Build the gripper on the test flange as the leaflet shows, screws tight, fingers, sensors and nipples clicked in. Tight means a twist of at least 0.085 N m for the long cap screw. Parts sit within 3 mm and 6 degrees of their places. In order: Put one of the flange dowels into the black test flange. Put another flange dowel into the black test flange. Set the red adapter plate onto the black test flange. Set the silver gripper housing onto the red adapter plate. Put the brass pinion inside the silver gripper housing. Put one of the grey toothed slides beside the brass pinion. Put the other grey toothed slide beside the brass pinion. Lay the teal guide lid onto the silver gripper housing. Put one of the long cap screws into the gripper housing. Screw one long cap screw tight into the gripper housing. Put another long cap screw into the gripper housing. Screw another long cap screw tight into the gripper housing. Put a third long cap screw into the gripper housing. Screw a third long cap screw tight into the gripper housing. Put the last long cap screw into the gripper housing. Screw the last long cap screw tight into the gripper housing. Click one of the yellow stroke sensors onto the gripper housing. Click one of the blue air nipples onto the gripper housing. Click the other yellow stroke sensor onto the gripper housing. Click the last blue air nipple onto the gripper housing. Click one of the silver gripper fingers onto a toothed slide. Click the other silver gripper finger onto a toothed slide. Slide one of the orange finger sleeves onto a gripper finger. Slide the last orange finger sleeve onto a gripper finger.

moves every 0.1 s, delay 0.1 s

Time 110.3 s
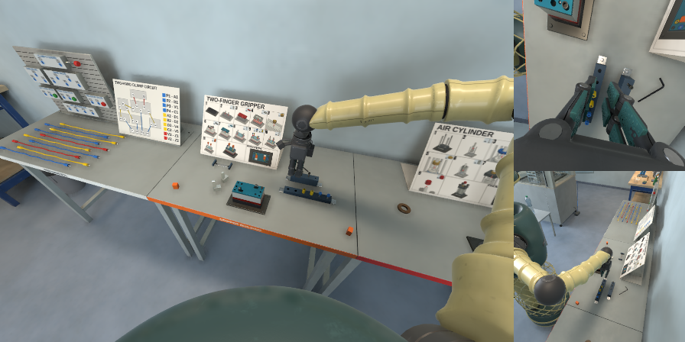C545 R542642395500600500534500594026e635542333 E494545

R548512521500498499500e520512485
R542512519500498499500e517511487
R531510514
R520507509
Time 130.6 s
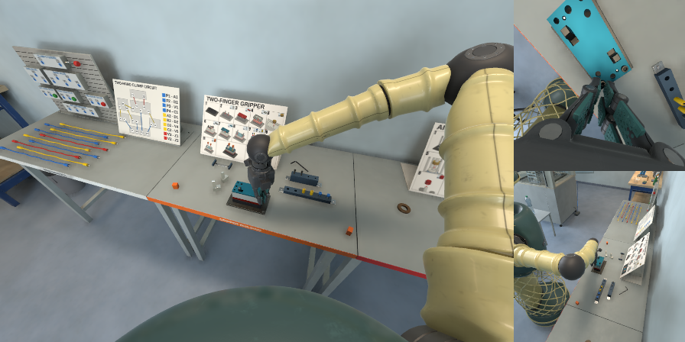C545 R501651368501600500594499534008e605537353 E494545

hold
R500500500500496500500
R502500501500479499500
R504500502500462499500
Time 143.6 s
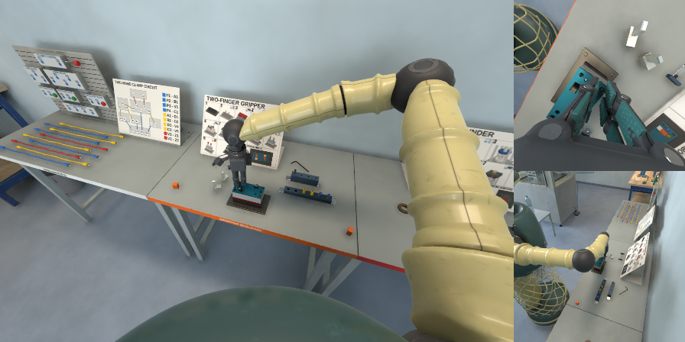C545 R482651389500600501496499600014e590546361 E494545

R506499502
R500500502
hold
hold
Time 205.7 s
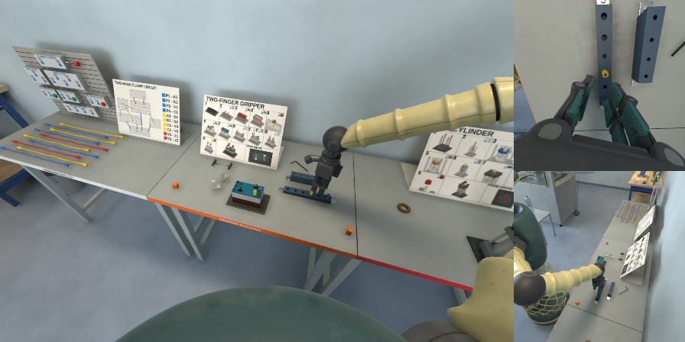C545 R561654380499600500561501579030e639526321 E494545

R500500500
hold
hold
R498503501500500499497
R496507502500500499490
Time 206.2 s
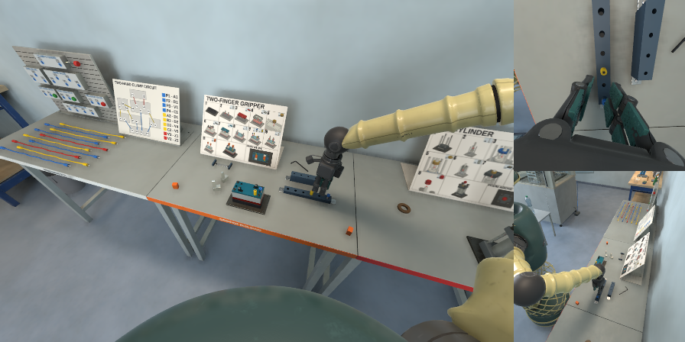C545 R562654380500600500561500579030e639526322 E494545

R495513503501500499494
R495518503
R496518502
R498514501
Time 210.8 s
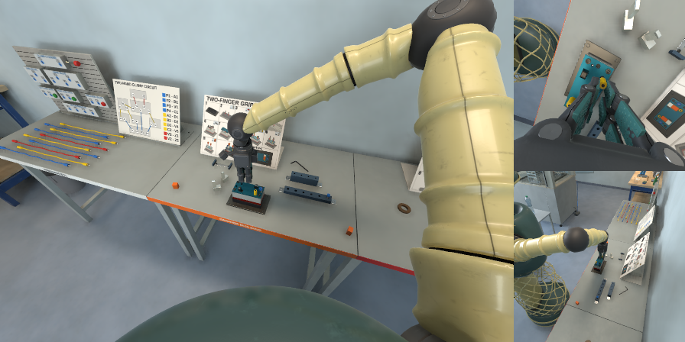C545 R486645387502600500514499599011e579521355 E494545

R500509500
R500509500
R500507500
R500504500
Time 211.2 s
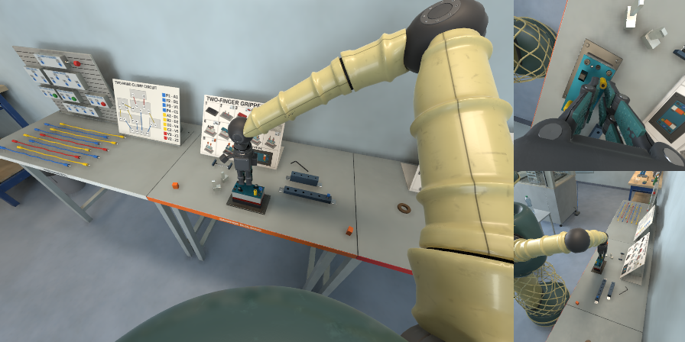C545 R486649387502600500514499599011e578522356 E494545

R500503499
R500504499500500499500
hold
hold
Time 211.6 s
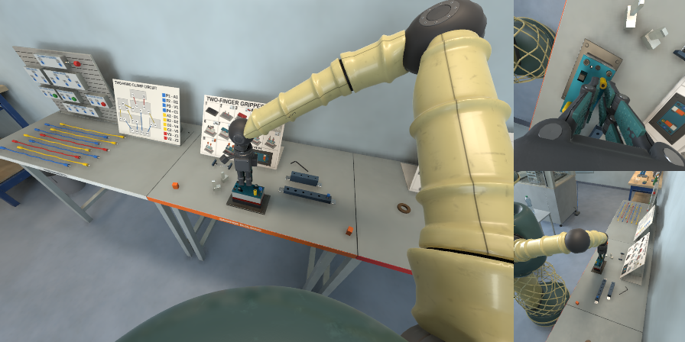C545 R486649387502600501514499599011e579522357 E494545

R500502500
R500500500
R500499500
hold
hold
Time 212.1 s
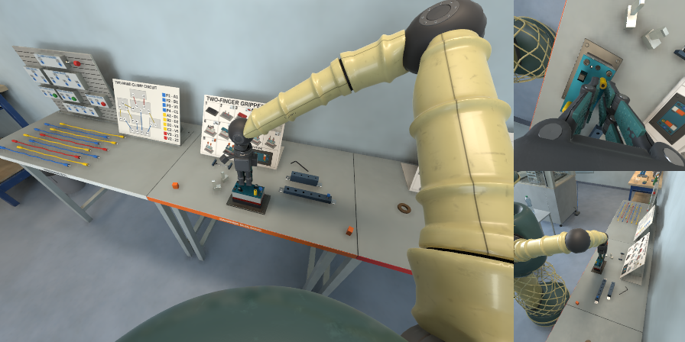C545 R486649387502600500514499599011e578522357 E494545

R500498500500500500515
R500498500500500500510
hold
hold
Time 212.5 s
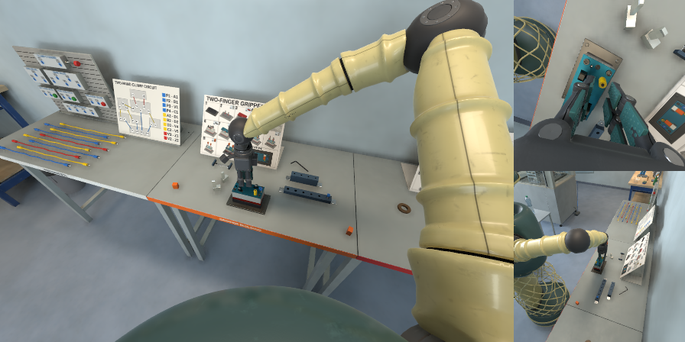C545 R486649387502600500514499599021e579522356 E494545

hold
hold
R500498499
R500494499
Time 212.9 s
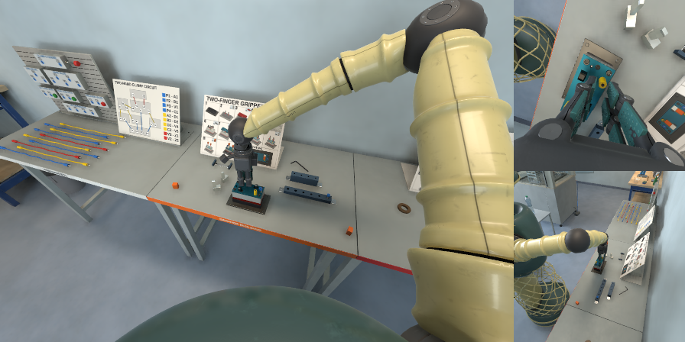C545 R486648387502600500514499599021e579522356 E494545

R500488500
R500482500
R507480499500501500500
R518482497500503500500
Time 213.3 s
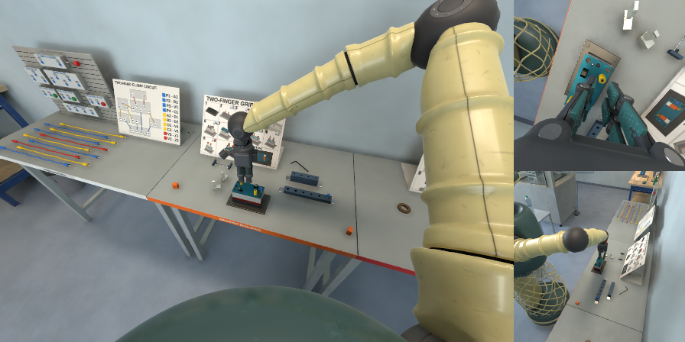C545 R488641387502600501514499599021e582518354 E494545

R532488496500505500505
R545494495500507500500
R552498494500508500503
R554501494499509500500
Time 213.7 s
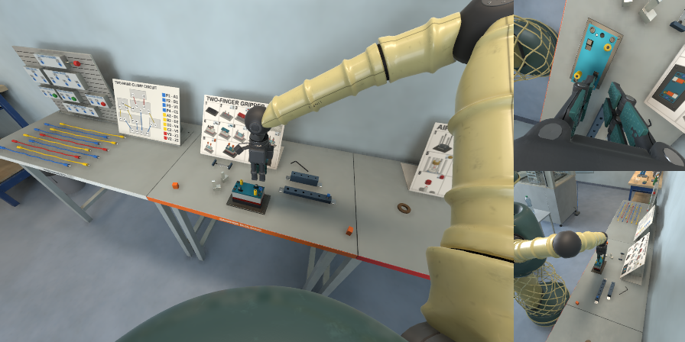C545 R506638384502600501524499597026e598515346 E494545

R554502494499509500500
R554505494500509499500
R554507494500509499500
R554508494500509500500
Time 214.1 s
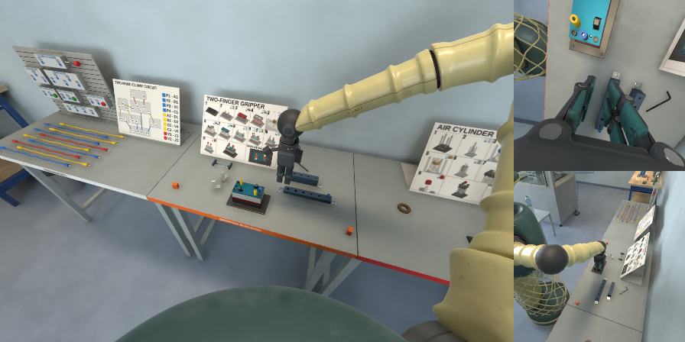C545 R530640381501600500537499593024e618517335 E494545

R554510494500509500503
R554512494500509499500
R553514494500509499500
R552516494500508499500
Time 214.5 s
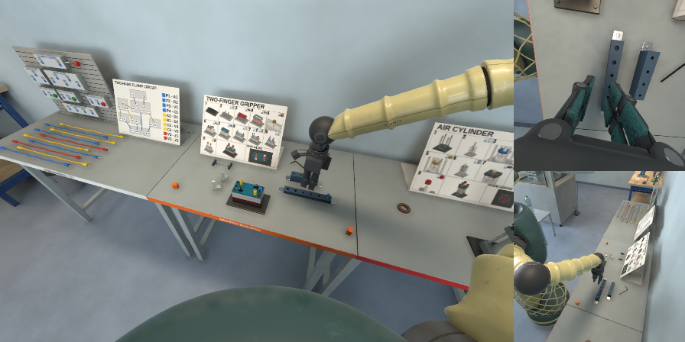C545 R551645378501600500548500588027e632520325 E494545

R551517494500508499500
R548517495500508499500
R539515496500507499505
R527511497500505499500
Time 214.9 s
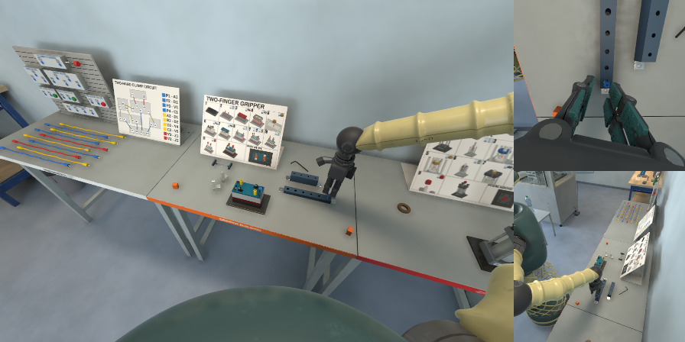C545 R574653375500600500559500581032e650530310 E494545

R515506499
hold
R501500500500500499497
hold
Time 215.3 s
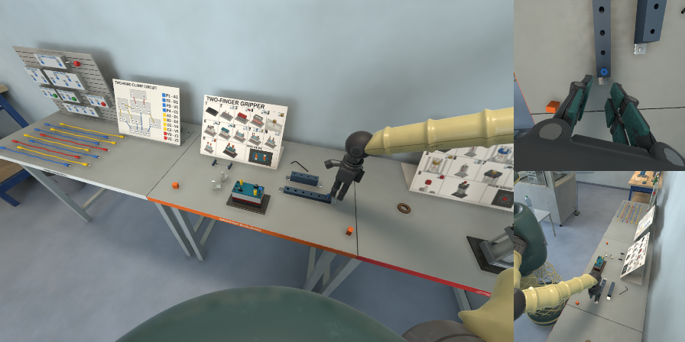C545 R578654375501600500561499579030e652531308 E494545

hold
hold
hold
R497503501
R495507502500500500494
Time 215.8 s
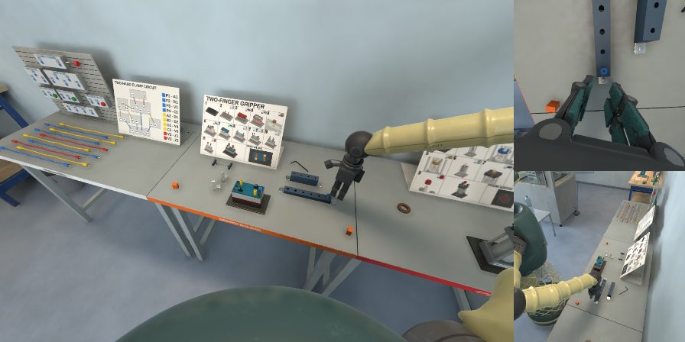C545 R578655375501600500561499579029e652531308 E494545

R494512504
R494516504500500501494
R495517502
R497514501
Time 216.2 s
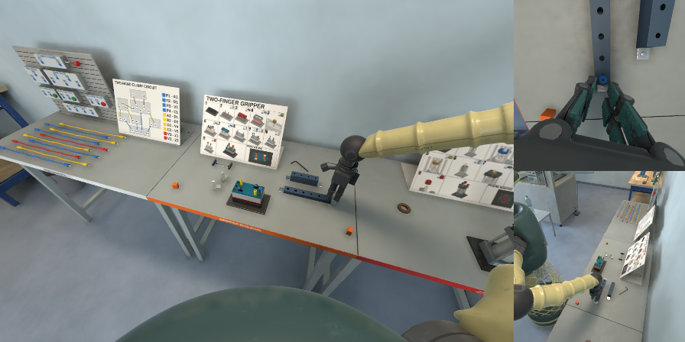C545 R576662376501600500561500579022e649533314 E494545

R499509501
R499505500
hold
hold
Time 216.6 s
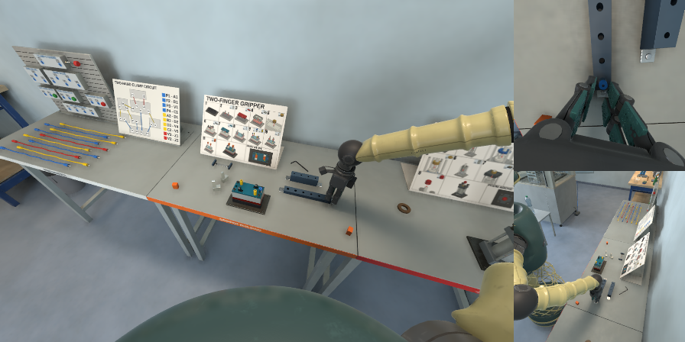C545 R575665377500600500561500579022e648534315 E494545

R500499500500500500478
hold
hold
hold
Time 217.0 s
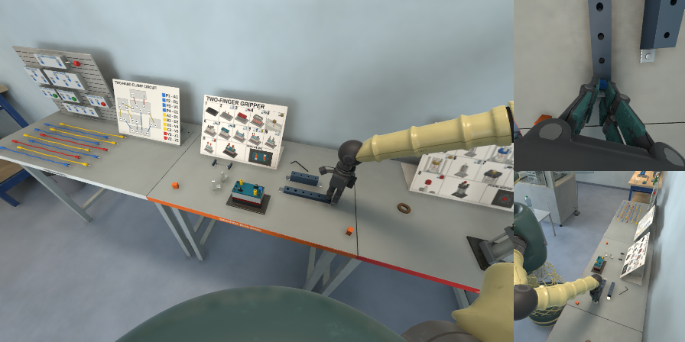C545 R576664377500600500561500579011e648534315 E494545

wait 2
R499496499
R499491499
R499483500
R499477500
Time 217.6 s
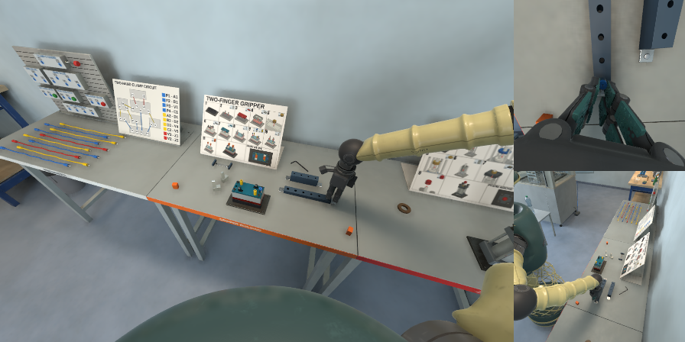C545 R575662377500600500561500579011e649532313 E494545

R499474499
R497475499500500499500
R487476501500498499500
R474478502500496500500
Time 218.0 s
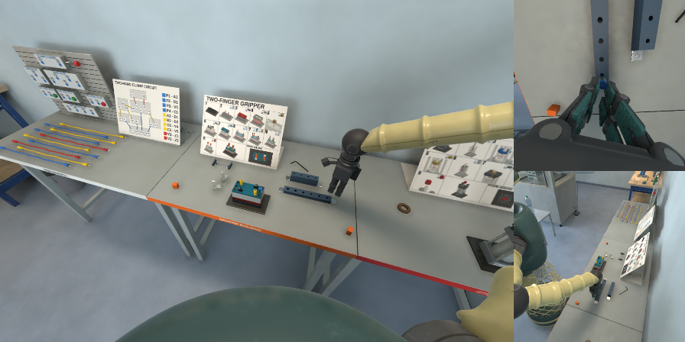C545 R574651377501600500561499580011e649528310 E494545

R461482502500494500500
R451485502500492500500
R446488503499491500500
R445489503499492501500
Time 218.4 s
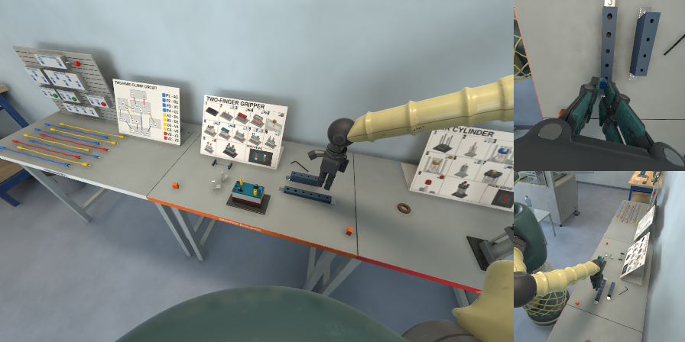C545 R559644378501600501553499585011e640522318 E494545

R445491503500492501500
R444493503500491501500
R444495503500491501500
R444495504500491501500
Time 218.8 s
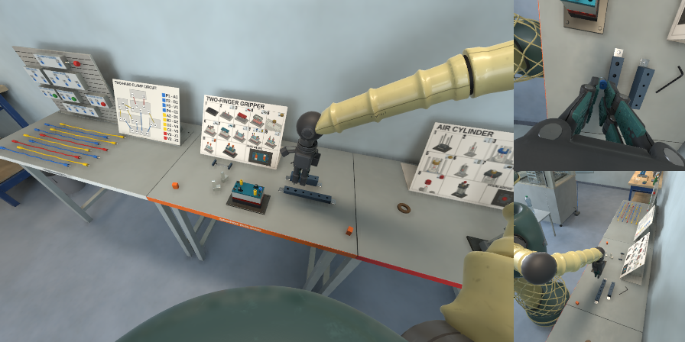C545 R535640380501600500542500591011e622516332 E494545

R444495504500491501500
R444496503500491501500
R444497503501491501500
R445499503501491500500
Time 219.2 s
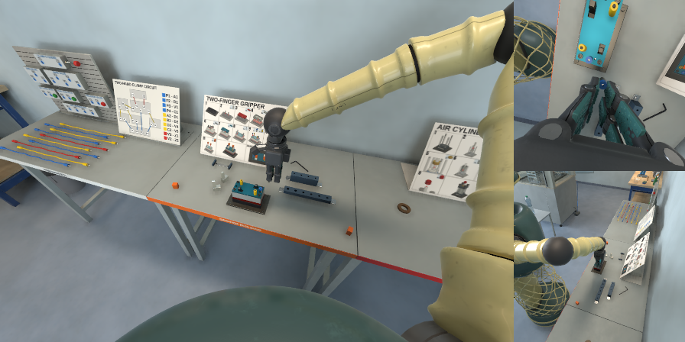C545 R510638382501600500529500596011e602514343 E494545

R449505503500492500500
R454511502500493501500
R467512502500494501500
R481510502
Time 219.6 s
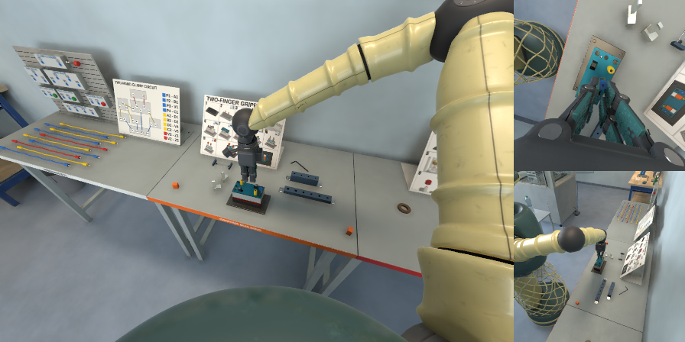C545 R486640383502600500516500599011e580517354 E494545

R492506501501499501500
hold
hold
hold
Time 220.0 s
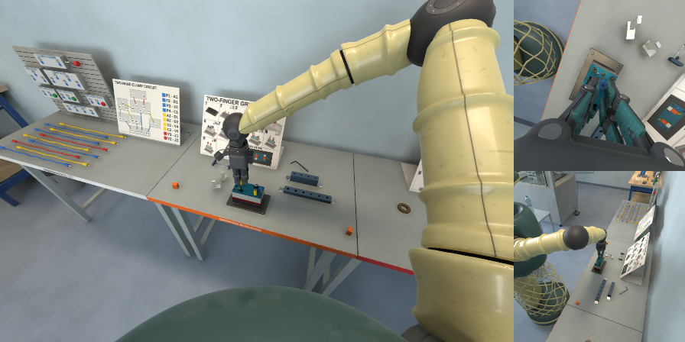C545 R483643384501600501514499599011e578518355 E494545

R499501500
R497502501
R496503501
R496505500
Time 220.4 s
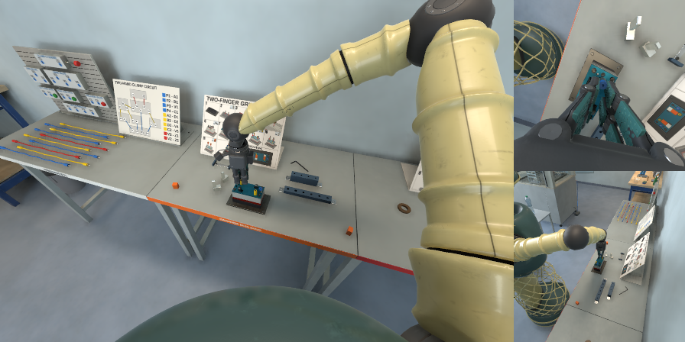C545 R482643384501600501514499599011e577519355 E494545

R498506500
R499507500
R500508500
R500508500
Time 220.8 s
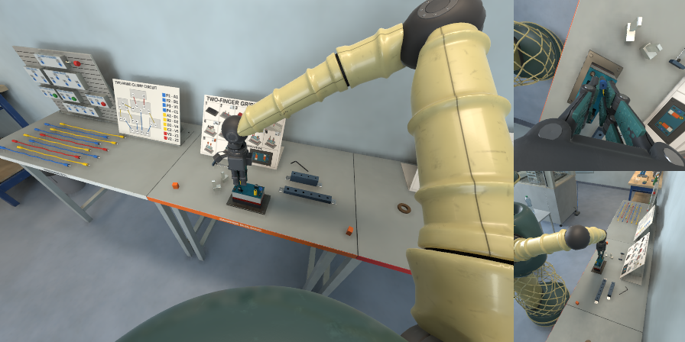C545 R481646384501600500514499599011e576520356 E494545

R500510500
R500513500
R500514500
R500515500498500501500
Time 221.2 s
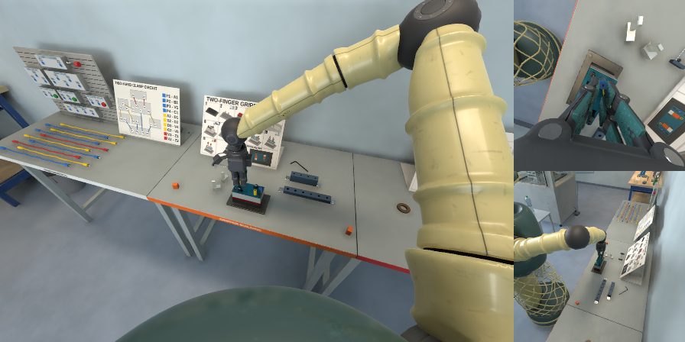C545 R481647385501600502514498599011e574520357 E494545

hold
hold
R500511500
R500507500
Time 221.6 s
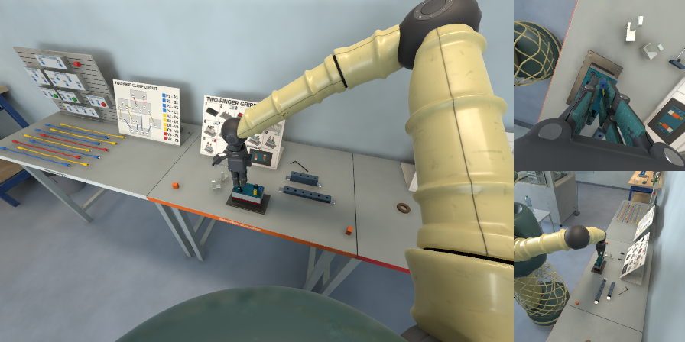C545 R481646385501600502514498599011e575520357 E494545

R500499500498503501500
R500492499499507501500
R499488497500515500500
R498489495500524500500
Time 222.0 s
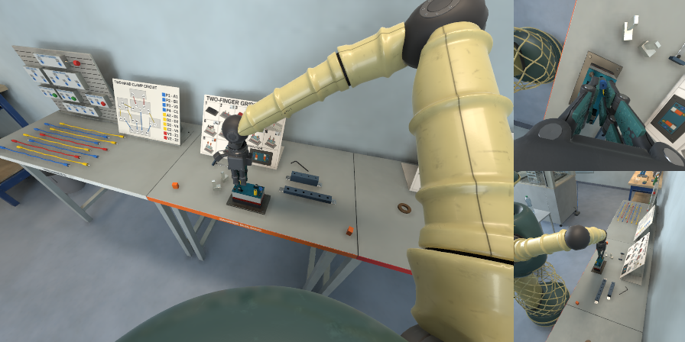C545 R481643383500600500526500597011e575518355 E494545

R498494495500531500500
R498497495500535500500
R497498495500536500500
R496498495500536500500e481482493
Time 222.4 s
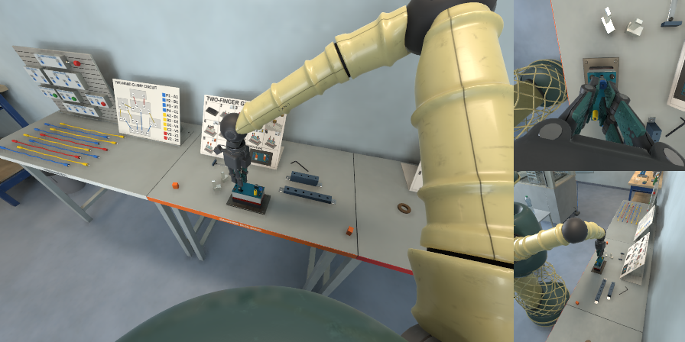C545 R480642381501600500570499571011e571511352 E494545

R495499495500536500500e479482492
R494499496500536500500e479484493
R494499497500536500500e479484493
R494499498500536500500e477484492
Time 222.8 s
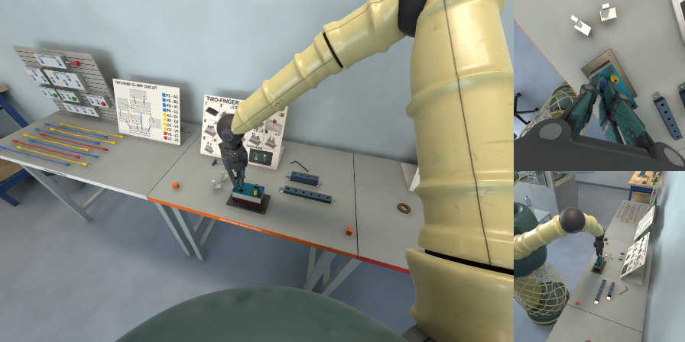C545 R478641380501600500595499530011e564506350 E494545

R494500498500536500500
R493500499500536500500
R493500501500536500500
R493500502500536500500
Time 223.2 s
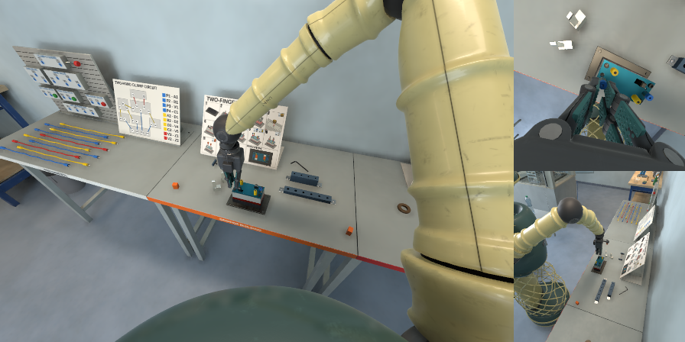C545 R475641380501600500595499468011e551498346 E494545

R494500502501536500500
R494500502501536500500e470487488
R494500503500536500500e471489488
R494501505500536500500
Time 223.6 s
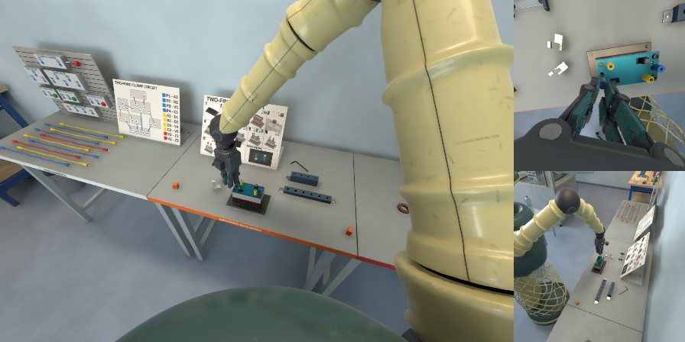C545 R472642381501600500563500422011e539492341 E494545

R495501507500536500500e479495493
R497501506500535500500e488499498
R498502506501534500500e487499497
R499503506501532500500e482498494
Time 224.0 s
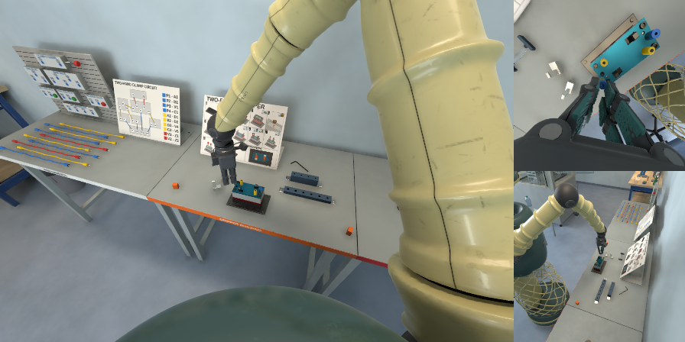C545 R471642384501600500513500401011e531491339 E494545

R498502505500524500500e484498494
R498500503500515500500
R500500501500507500500
R500500500500502500500
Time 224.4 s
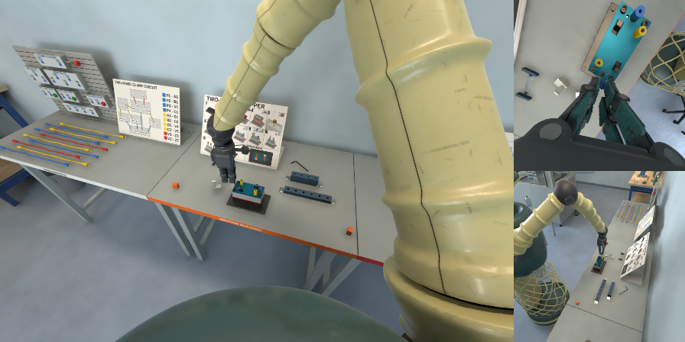C545 R470643385501600500488500401011e526491337 E494545

R500500500
hold
hold
R502500500
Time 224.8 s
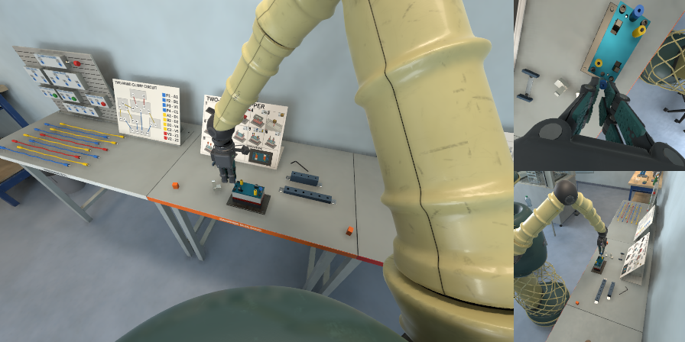C545 R470643385501600500487500401011e526491337 E494545

R503501500
R503503500500501500500
R503505500
R502506499
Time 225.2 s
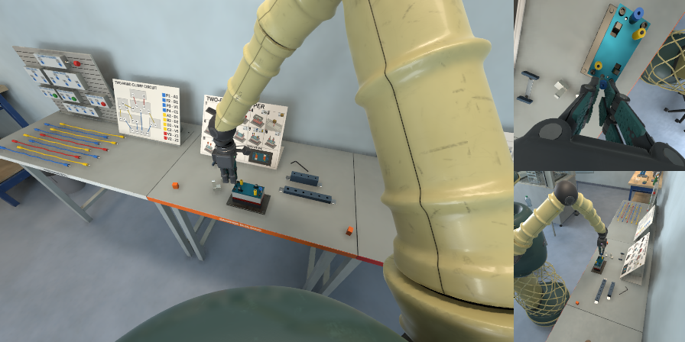C545 R472644385501600500486500401011e526491338 E494545

R501506499
R501507500
R500508500
R500509500
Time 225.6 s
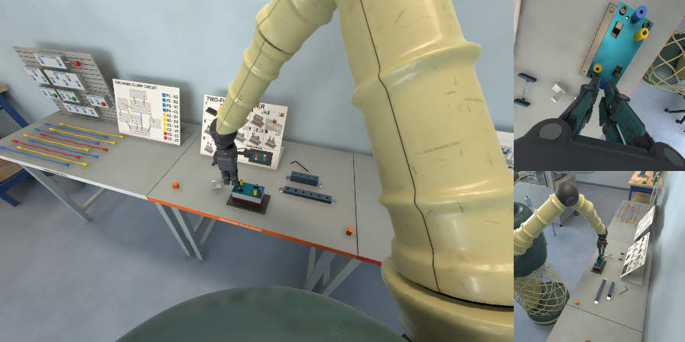C545 R472647385501600500486500401011e525493339 E494545

R500508500
R500505500
hold
R500504500
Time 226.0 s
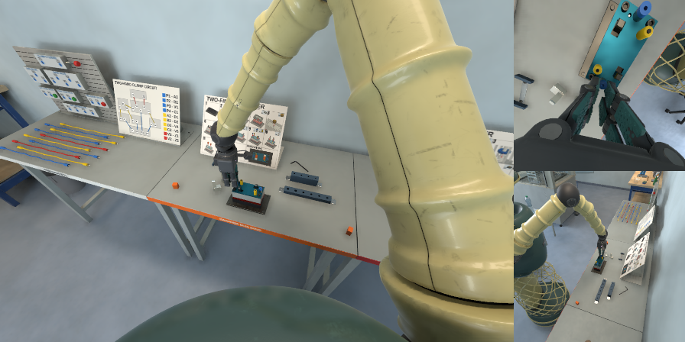C545 R472649386501600500486500401011e524494340 E494545

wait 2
R500502500
R500500500
R500499500
hold
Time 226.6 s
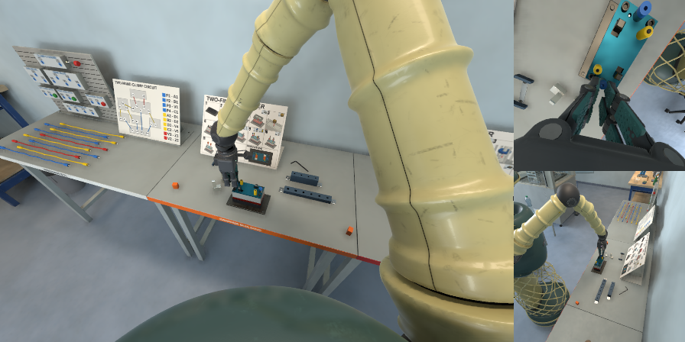C545 R472649385501600500486500401011e525494340 E494545

hold
R500498500500500500515
R500498500500500500509
hold
hold
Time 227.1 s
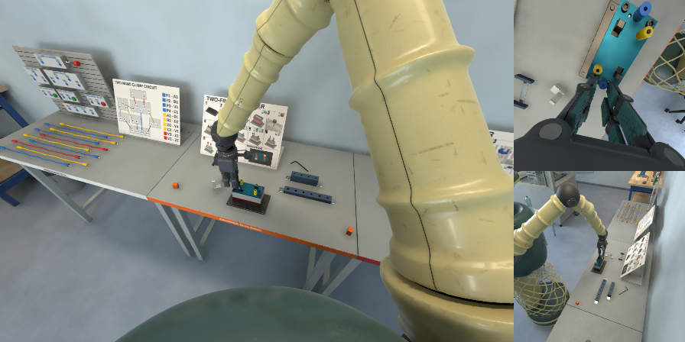C545 R472648385501600500486500401026e525494340 E494545

hold
hold
R500498500
R500494500
